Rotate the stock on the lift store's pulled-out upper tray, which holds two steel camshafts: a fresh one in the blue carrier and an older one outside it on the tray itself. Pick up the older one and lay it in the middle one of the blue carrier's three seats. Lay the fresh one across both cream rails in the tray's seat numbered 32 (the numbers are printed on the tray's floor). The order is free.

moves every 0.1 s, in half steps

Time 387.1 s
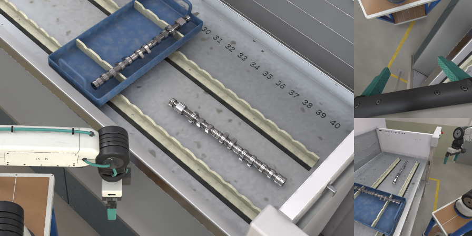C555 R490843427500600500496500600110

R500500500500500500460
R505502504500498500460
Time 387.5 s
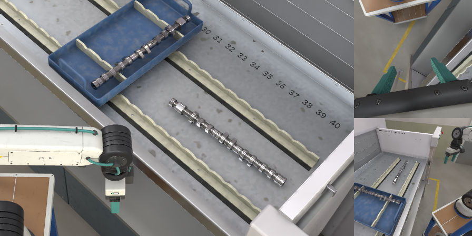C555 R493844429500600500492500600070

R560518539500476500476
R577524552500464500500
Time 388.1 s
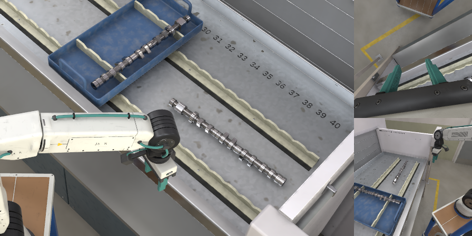C555 R520852447499600499442500582056

R585524557502438499500
R585524557502438499500
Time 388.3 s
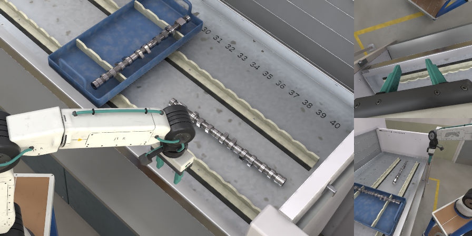C555 R530855453499600500424500566056

R589528559502438499500
R590528561501438497500
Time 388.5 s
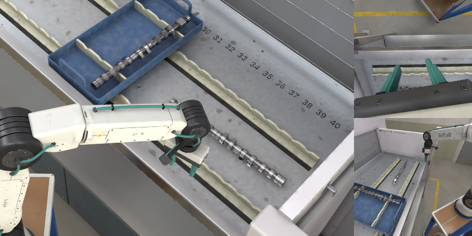C555 R540858460499600500411499546056

R591526560501438497500
R590528561502438499500
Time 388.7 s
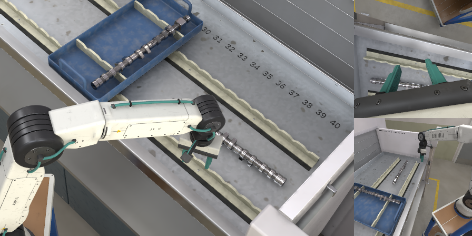C555 R550861467500600500403500523056

R585532561502438499500
R584532564502438499500
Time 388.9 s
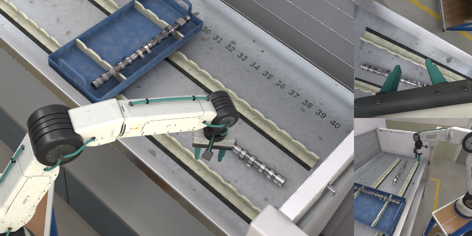C555 R557864472500600500400500505056

R586532563502438499500
R589534559499438498500
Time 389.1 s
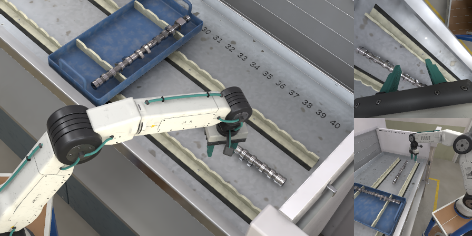C555 R569868481499600500403499475056

R588532557501438497500
R584534555502442499500
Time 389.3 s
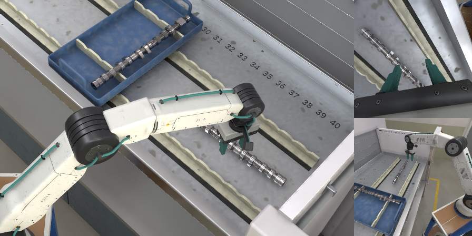C555 R578872487500600500412500453056

R583540553502444499500
R576548553500452500500
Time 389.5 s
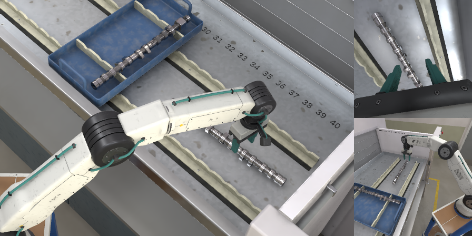C555 R587877493499600500423499436056

R565554547500462500500
R547550532501474497500
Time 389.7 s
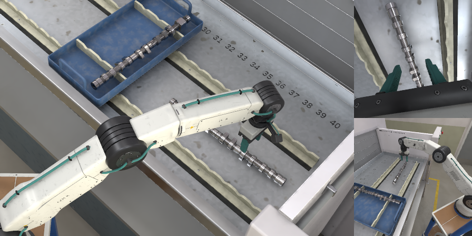C555 R594883498499600500432499426056

R525540515501484497500
R509520507502492499500
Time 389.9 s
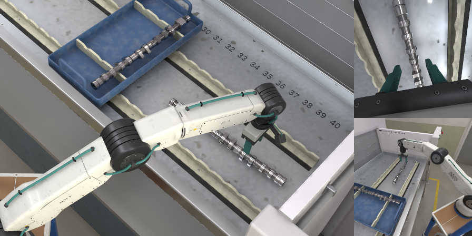C555 R596887499500600500436500423056

R503510501
hold
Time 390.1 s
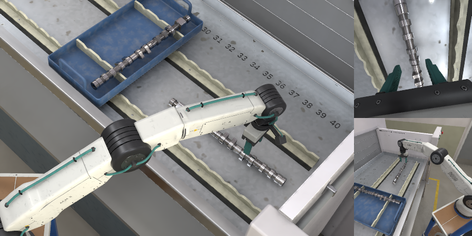C555 R596887499500600500436500423056

hold
R500498500
hold
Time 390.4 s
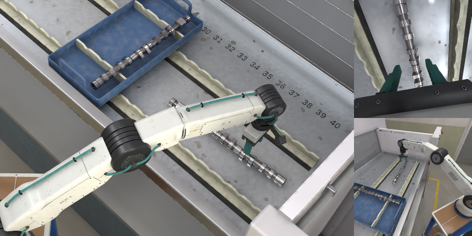C555 R596887499500600500436500423056

R500502500
R499510498
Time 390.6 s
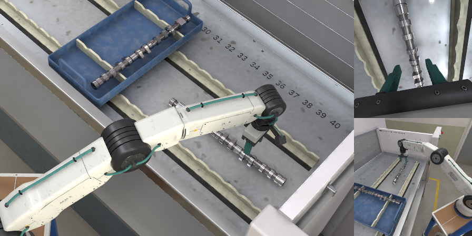C555 R596888499500600500436500423056

R501524497
R502546496497498499500
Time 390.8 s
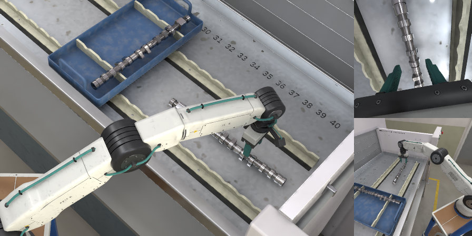C555 R596891499500600500436500423056

R502564496
R499562498500500500500
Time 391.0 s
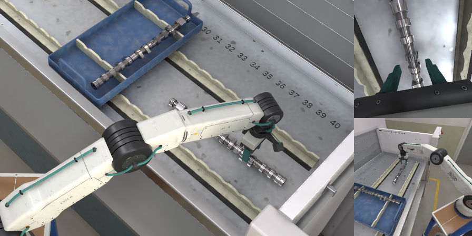C555 R596898498500600499437499423056

R499552498
R498536501
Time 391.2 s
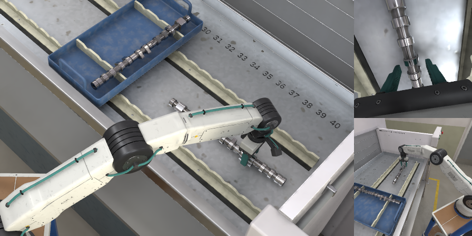C555 R596904498500600500437500423056

R500520500
R499508498
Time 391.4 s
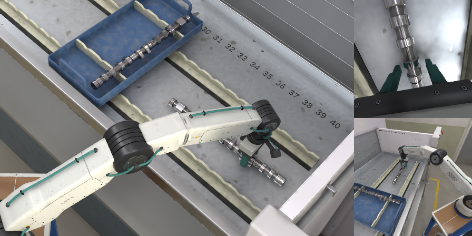C555 R596906498500600500437500423056

hold
hold
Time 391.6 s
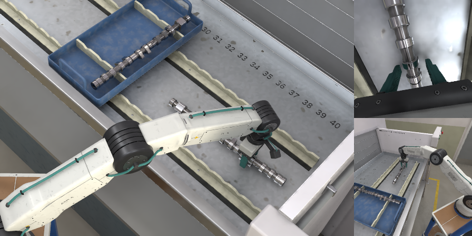C555 R596906498500600500437500423056

R500500500500500500477
hold
hold
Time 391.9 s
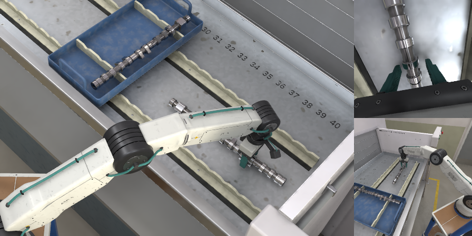C555 R596906498500600500437500423050

R500498500
hold
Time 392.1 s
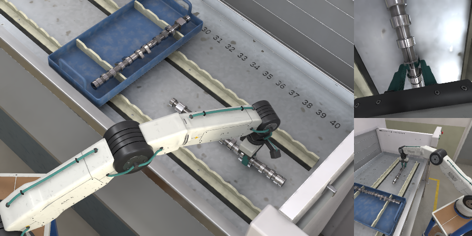C555 R596906498500600500437500423033

R499500503500500500497
R498502504
R496504505500500500509
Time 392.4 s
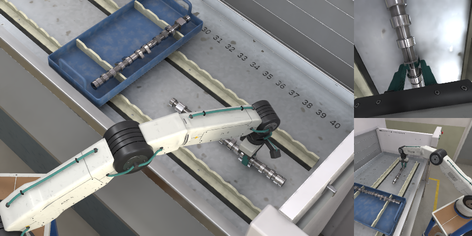C555 R596906498500600499436500423033

R494506506
R492508507
